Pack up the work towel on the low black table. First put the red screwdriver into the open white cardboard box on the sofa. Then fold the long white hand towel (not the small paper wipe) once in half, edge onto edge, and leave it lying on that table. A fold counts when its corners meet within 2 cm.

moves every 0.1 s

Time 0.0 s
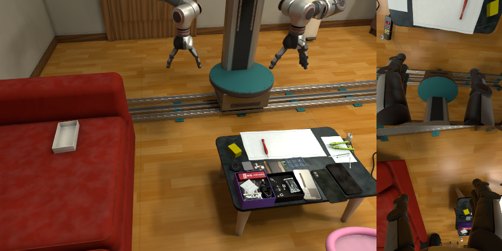C541 R499660546500600500599500514126t500425645i523574647m500574647r477574647e451579613 L617650526500600500401500486126t500576645i523426647m500426647r477426647e674604589

hold
R505498496t500506500i500494500m500494500r500494500 L502497499
R513494490500501500500t500511500i500489500m500489500r500489500 L506491497
R521491484t500511500i500489500m500489500r500489500 L510485494
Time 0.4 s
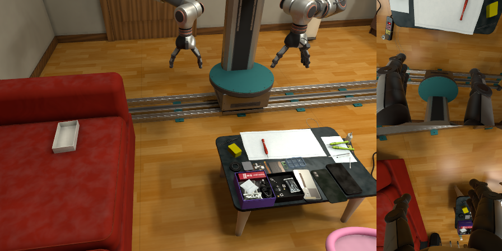C541 R503658543500600500599500513116t500432646i523565647m500565647r477565647e453581612 L619647525500600500401500486126t500576645i523426647m500426647r477426647e674604588

R528488479500501499500t500510499i500490499m500490499r500490499 L513481492
R534485474500501499500t500507499i500489499m500489499r500489499 L516477491
R538484471t500506500i500489500m500489500r500489500 L518473490
R540483470500501500500t500506500i500488500m500488500r500488500 L519472489
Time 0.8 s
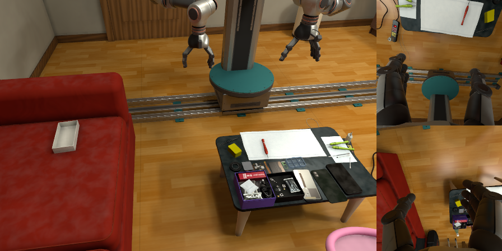C541 R518651532501600500599499512095t500440645i523553647m500553647r477553647e463591601 L626636521500600500401500486126t500576645i523426647m500426647r477426647e678601586

R540482469500502499500t500507500i500487500m500487500r500487500 L519472489e511487489
R540482469500502499500t500508500i500488500m500488500r500488500 L518472489e511486489
R541482469t500509500i500488500m500488500r500488500 L518472489e512484488
R541482469500502499500t500510499i500488500m500488500r500488500 L519472490e519478486
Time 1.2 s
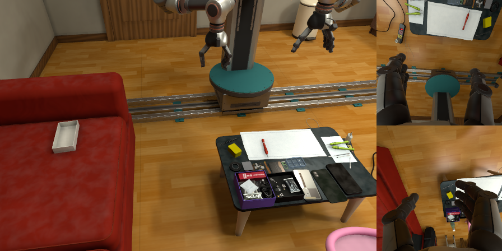C541 R536643518502600500600498510073t500448645i523539647m500539647r477539647e479597585 L634624516500600500401500486126t500576645i523426647m500426647r477426647e683594581

R540483469t500510500i500488500m500488500r500488500 L519472489e525472484
R540483470t500510500i500488500m500488500r500488500e531492462 L519472489e527468484
R540482470499501499500t500510500i500495500m500495500r500495500e530487462 L519472490e526466486
R540482469499502499500t500511500i500495500m500495500r500495500e530483463 L519472490e525464488
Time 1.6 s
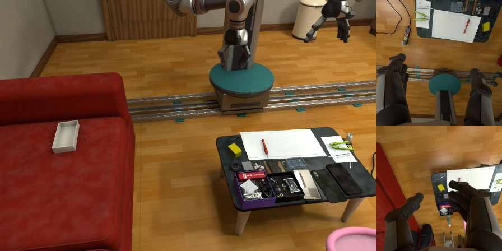C541 R555636505503600500600497507051t500459645i523528647m500528647r477528647e494595569 L643611512500600500401500486126t500576645i523426647m500426647r477426647e695581575

R540482469500502499500t500512500e532481464 L519472489e524463489
R540482469500502499500t500512500e537483468 L519471489e522462490
R540482470t500503500i500497500m500497500r500497500 L518471489e519462492
R540482470499501499500t500512496i500493498m500493498r500493498 L519472490e518461494
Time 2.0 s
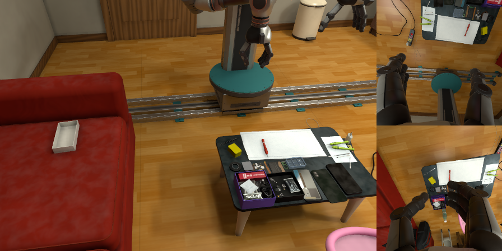C541 R573628491504600501600496505038t500469645i523524647m500524647r477524647e511587554 L651598507500600500401500486126t500576645i523426647m500426647r477426647e704564570

R540483470499501499500t500504500i500501500m500501500r500501500 L519472490e517461496
R539483470499501499500t500509498i500497499m500497499r500497499 L518473490e515461497
R536484472499502499500t500500501i500503501m500503501r500503501 L517475490e511466498
R531486477 L514478491e507474499
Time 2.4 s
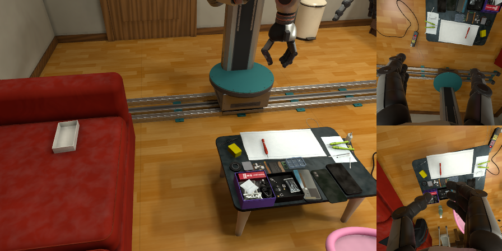C541 R590620479505600501600495503030t500475644i523523646m500523646r477523646e532576545 L659587503500600500401500486126t500576645i523426647m500426647r477426647e711548569

R525489481 L512482493e506477500
R515494488 L507488496e504483500
R506498495i500501500m500501500r500501500 Le502494501
hold
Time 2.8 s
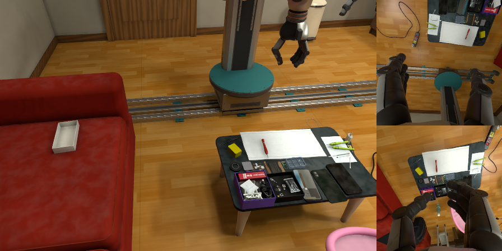C541 R596618475505600500600495503033t500474645i523525647m500525647r477525647e542569543 L662583501500600500401500486126t500576645i523426647m500426647r477426647e713541569

L500500500
R499500500500501500500
R500500500
hold
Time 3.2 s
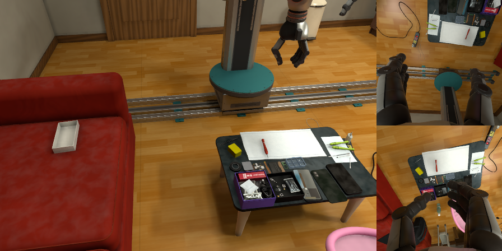C541 R596618475505600500600495502033t500474645i523525647m500525647r477525647e542570543 L662583501500600500401500486126t500576645i523426647m500426647r477426647e713541569

R500502501 L500502500
R500505500e499506500 L500506500e500504500
R500509500e499510500 L500509500e500508500
R500512500e499513500 L500511500e500512500
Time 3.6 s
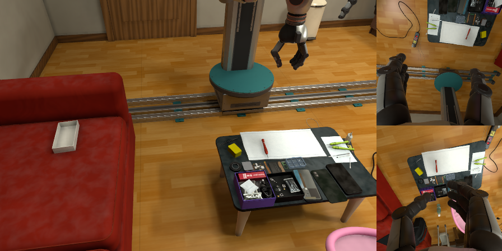C541 R596621475505600500600495502033t500474645i523525647m500525647r477525647e541572543 L662586501500600500401500486126t500576645i523426647m500426647r477426647e713543569

R500514500e500515500 L500514500e500514500
R500517500e500518500 L500518500e500518500
R500521500e500520500 L500520500e499521500
R500524499e500521501 L500523500e500522500
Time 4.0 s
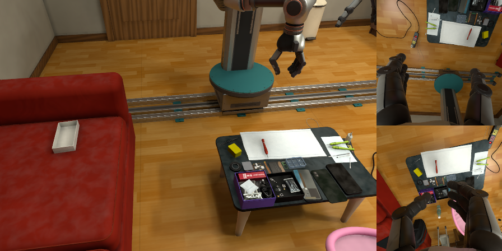C541 R596630475505600500600495502033t500474645i523525647m500525647r477525647e541580543 L662594502500600500401500486126t500576645i523426647m500426647r477426647e713551569

R500526500e500523501 L500526500e500523500
R500525500e500523501 L500526500e500524500
R500522500e500522500 L500522500e500522500
R500521500e500521500 L500521500e500521500
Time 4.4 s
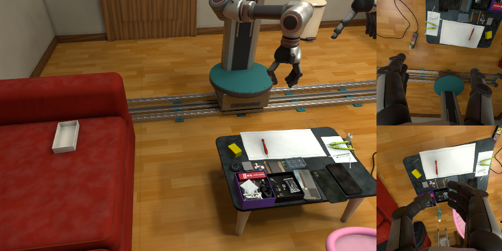C541 R596640475505600500600495502033t500474645i523525647m500525647r477525647e541590543 L662605501500600500401500486126t500576645i523426647m500426647r477426647e713561569

R500520500e500521500 L500520500e500521500
R500520500e500521500 L500520500e500521500
R500520500e500521500 L500521500e500521500
R500521500e500521500 L500522500e500521500
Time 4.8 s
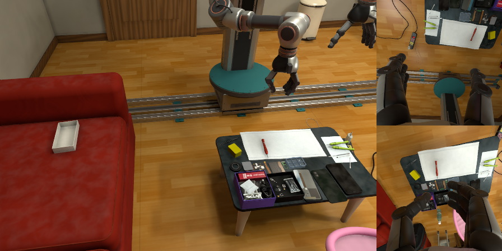C541 R596650475505600500600495502033t500474645i523525647m500525647r477525647e541599543 L662615502500600500401500486126t500576645i523426647m500426647r477426647e713570569

R500522500e500521500 L500522500e500521500
R500521500e500520500 L500520500e500520500
R500519500e500519500 L500519500e500519500
R500518500e500519500 L500519500e500519500
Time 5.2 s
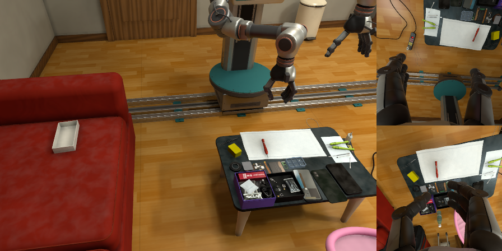C541 R595659475505600500600495502033t500474645i523525647m500525647r477525647e542608543 L662624502500600500401500486126t500576645i523426647m500426647r477426647e713579569

R500519500e500520500 L500519500e500519500
R500519500e500520500 L500519500e500520500
R500521500e500520500 L500520500e500521500
R500521500e500520500 L500520500e500520500
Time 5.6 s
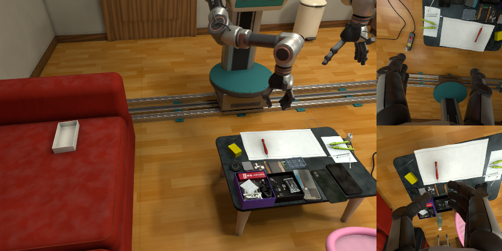C541 R596668475505600500600495502033t500474645i523525647m500525647r477525647e542617543 L662632502500600500401500486126t500576645i523426647m500426647r477426647e713588569

R500520500e500520500 L500520500e500520500
R500518500e500520500 L500519500e500519500
R500520500e500520500 L500521500e500520500
R500521500e500520500 L500520500e500520500
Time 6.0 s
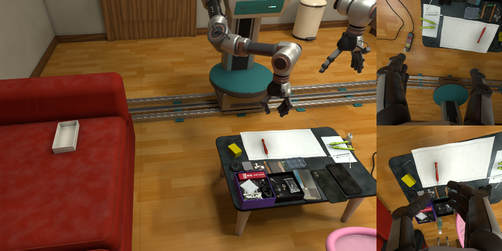C541 R596675475505600500600495502033t500474645i523525647m500525647r477525647e542626543 L662640502500600500401500486126t500576645i523426647m500426647r477426647e713597569

R500520500e499520500 L500519500e500520500
R500519500e499520500 L500520500e500520500
R500520500e500520500 L500521500e500521500
R500520499e500520500 L500520500e500520500
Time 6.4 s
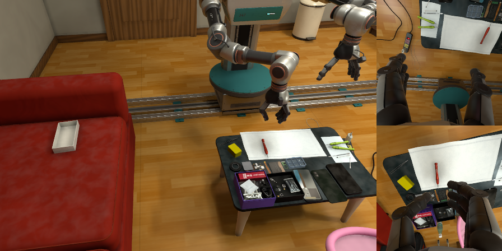C541 R596686475505600500600495502033t500474645i523525647m500525647r477525647e541635543 L662650501500600500401500486126t500576645i523426647m500426647r477426647e713606569

R500521500e500521500 L500521500e500521500
R500521500e500521500 L500521500e500521500
R500520500e500521500 L500520500e500520500
R500520500e500521500 L500520500e500521500
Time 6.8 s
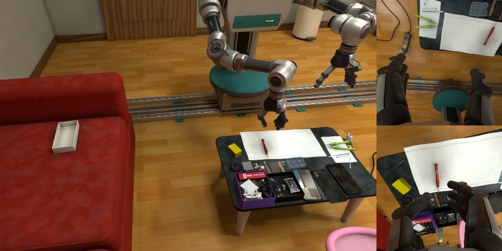C541 R596695475505600500600495502033t500474645i523525647m500525647r477525647e541644543 L662660502500600500401500486126t500576645i523426647m500426647r477426647e713615569

R500522500e500522500 L500521500e499522500
R500523500e500522500 L500522500e499522500
R500521500e500521500 L500522500e500521500
R500520500e500521500 L500521500e500520500
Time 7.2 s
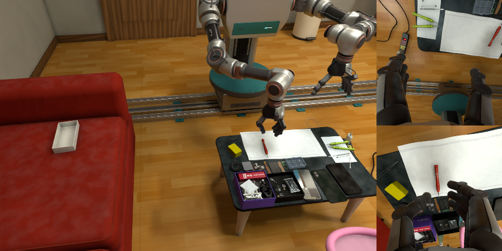C541 R596704475505600500600495502033t500474645i523525647m500525647r477525647e541654543 L662669502500600500401500486126t500576645i523426647m500426647r477426647e713625569

R500520500e499521500 L500520500e500520500
R500519500e499521500 L500518500e500520500
R500516500e499519499 L500515500e499519499
R500512500e500515500 L500512500e499514499
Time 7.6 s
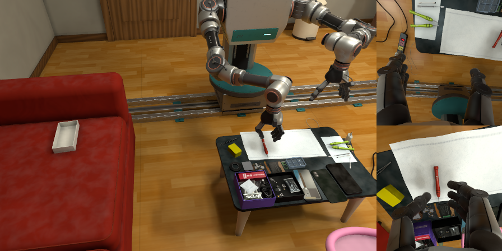C541 R596712475505600500600495502033t500474645i523525647m500525647r477525647e541663543 L662677501500600500401500486126t500576645i523426647m500426647r477426647e713634569

R500509500e500510500 L500509500e500509500
R500506500e500506500 L500506500e499506501
hold
hold
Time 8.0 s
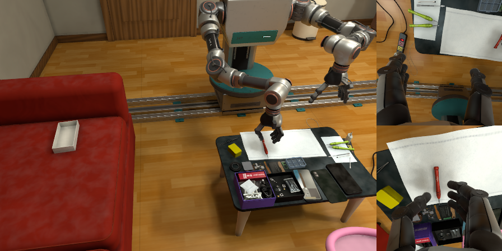C541 R595714475505600500600495502033t500474645i523525647m500525647r477525647e541666543 L662679501500600500401500486126t500576645i523426647m500426647r477426647e713637569

hold
hold
R500507499t500504500i500495500m500495500r500495500 L500501500
R500513498
R500520497500500499500t500504500i500495500m500495500r500495500
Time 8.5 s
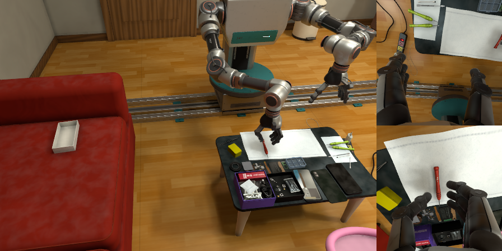C541 R595717474505600500600495502028t500476645i523522647m500522647r477522647e542666543 L662679501500600500401500486126t500576645i523426647m500426647r477426647e713637569

R500523497t500503500i500498500m500498500r500498500
R500522498t500511497i500495499m500495499r500495499
R500519499t500501500i500499500m500499500r500499500
R500515500t500507498i500495499m500495499r500495499
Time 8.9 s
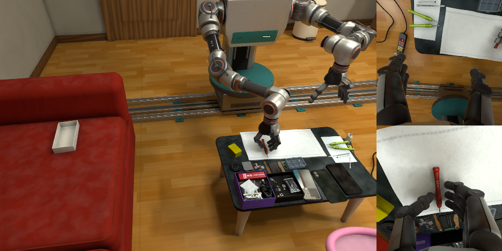C541 R595725473506600500600494502019t500481644i523519646m500519646r477519646e544668544 L662679501500600500401500486126t500576645i523426647m500426647r477426647e713637569

R500509500t500497501i500501500m500501500r500501500
R500505500t500496501
Rt500495503i500503501m500503501r500503501
Rt500494503i500503501r500503501
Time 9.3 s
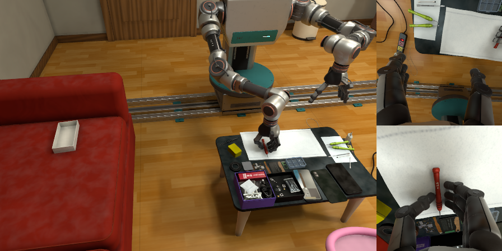C541 R596728473506600500600494502018t500482643i523518646m500518646r477518646e545669545 L662679502500600500401500486126t500576645i523426647m500426647r477426647e713637569

Rt500494503m500503501
Rt500493503
R499505500t500492503i500502501
Rt500498502i500498500m500498500r500498500
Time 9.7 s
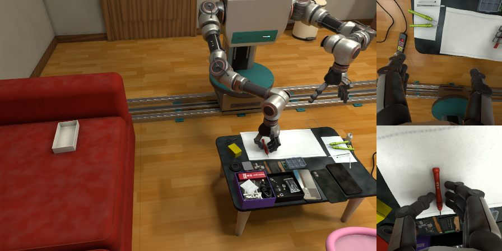C541 R596727473506600500600494502020t500482644i523519647m500520647r477519647e545669545 L662679502500600500401500486126t500576645i523426647m500426647r477426647e713637569

Rt500502501i500495500m500495500r500495500
Rt500503501
Rt500503501i500495500m500495500r500495500
Rt500503501i500495500m500495500r500495500
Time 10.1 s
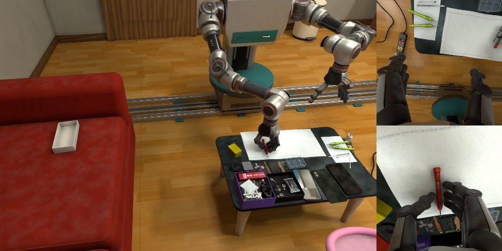C541 R595727473505600500600495502013t500484644i523515647m500516647r477515647e545669544 L662679502500600500401500486126t500576645i523426647m500426647r477426647e713637569

Rt500504501i500495500m500495500r500495500
Rt500502501i500495500m500494500r500495500
Rt500499500i500497500m500494500r500499500
Rt500503499i500497499m500497499r500497499
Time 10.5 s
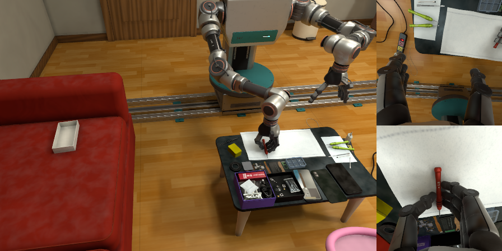C541 R595727473505600500600495502009t500485645i523512647m500512648r477512647e545669544 L662679502500600500401500486126t500576645i523426647m500426647r477426647e713637569

Rt500508497i500495498m500495498r500495498
Rt500512496i500493497m500494497r500493497
Rt500513495
hold
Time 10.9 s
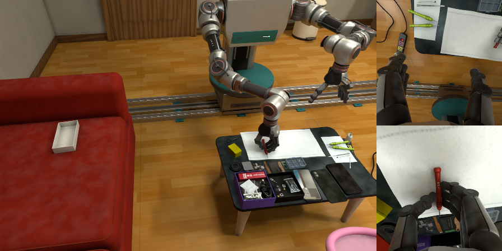C541 R595727473505600500600495502007t500486645i523511647m500511647r477511647e545669544 L662679502500600500401500486126t500576645i523426647m500426647r477426647e713637569

hold
R500499501
R500491501
R500480500
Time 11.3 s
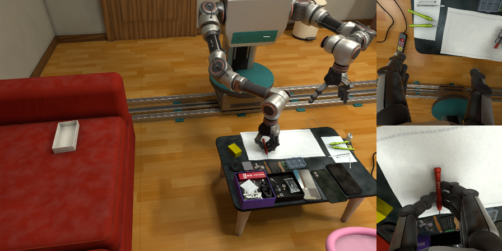C541 R595726473506600500600494502007t500486644i523511647m500511647r477511647e544669544 L662679501500600500401500486126t500576645i523426647m500426647r477426647e713637569

R500469500
R500460500
R499453500
R497450500
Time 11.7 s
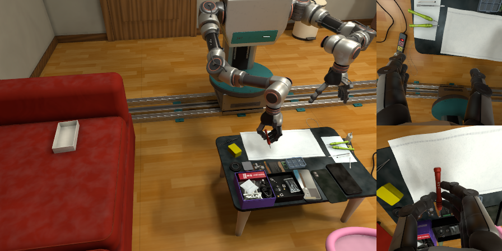C541 R595709473506600500600494502007t500487645i523511647m500511647r477511647e542664542 L662679501500600500401500486126t500576645i523426647m500426647r477426647e713637569

R494450500501499501500
R487452501501498501500e486476491
R479455502e470470489
R469462503500499500500e458469490
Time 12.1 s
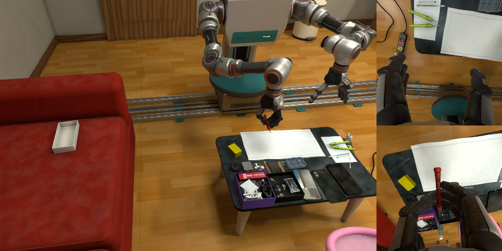C541 R590687474505600500600495504007t500487645i523511647m500511647r477511647e534653537 L662679501500600500401500486126t500576645i523426647m500426647r477426647e713637569

R462469504500498500500e453471494
R455477504501498500500e449471499
R451485504501498501500e449471503
R449491505e448472508
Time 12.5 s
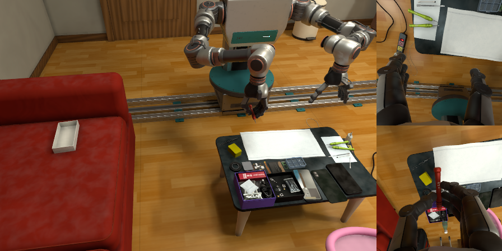C541 R571676475504600499600496506007t500487645i523511647m500511647r477511647e512641536 L662679501500600500401500486126t500576645i523426647m500426647r477426647e713637569

R449494505501499500500e453479511
R449494505501498500500e460490513
R449495505e463496515
R449495505500498500500e465498516
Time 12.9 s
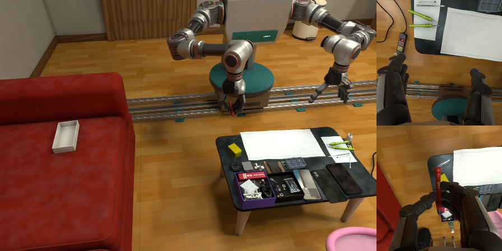C541 R551674477504600500600496508007t500487645i523511647m500511647r477511647e493635542 L662679501500600500401500486126t500576645i523426647m500426647r477426647e713637569

R449495505500498501500e468496516
R449495505501498501500
R449494505
R450494505500498501500
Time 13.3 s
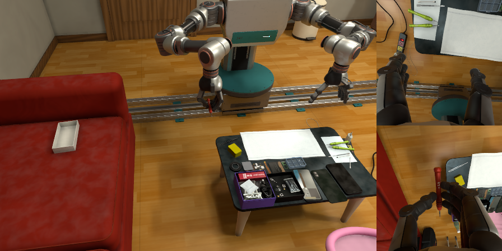C541 R525671479503600500599497511007t500487645i523511647m500511647r477511647e479633549 L662679501500600500401500486126t500576645i523426647m500426647r477426647e713637569

R450494505500498501500
R449495505500498501500
R449495505500498501500
R450494505
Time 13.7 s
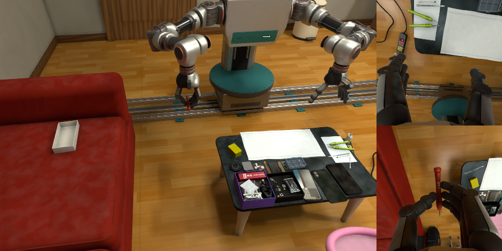C541 R503669481502600500599498515007t500487645i523511647m500511647r477511647e468632557 L662679501500600500401500486126t500576645i523426647m500426647r477426647e713637569

R450494504500499501500
R449495505500498501500e485492514
R449495505500498501500
R450494505
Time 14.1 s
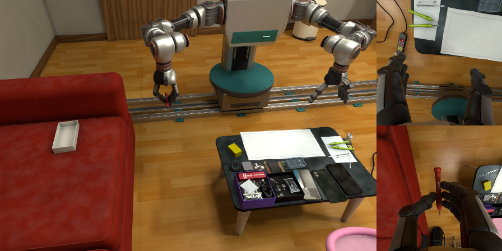C541 R480666482502600500598498517007t500487645i523511647m500511647r477511647e462630564 L662679501500600500401500486126t500576645i523426647m500426647r477426647e713637569

R451494505500499501500
R453494505500498501500
R457495504
R464496503500499501500
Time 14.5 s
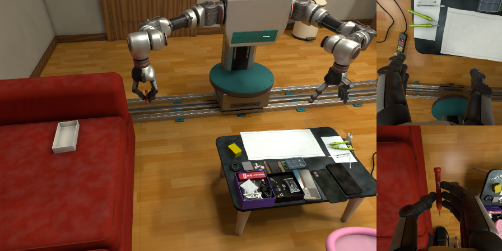C541 R459664484502600500598498519007t500487645i523511647m500511647r477511647e459628567 L662679501500600500401500486126t500576645i523426647m500426647r477426647e713637569

R473497503500499501500
R485498502
hold
hold
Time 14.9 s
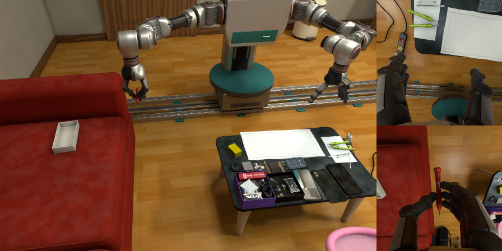C541 R451663485501600500598499520007t500487645i523511647m500511647r477511647e458628567 L662679501500600500401500486126t500576645i523426647m500426647r477426647e713637569

hold
hold
B500494500
B500485500
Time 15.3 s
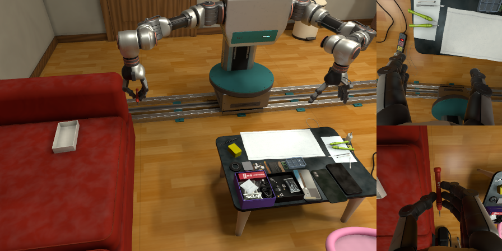C541 R451663485500600500598500520007t500487645i523511647m500511647r477511647e458628567 L661679501500600500401500486126t500576645i523426647m500426647r477426647e712637569

B500474500
B500464500
B500454500
B500447500
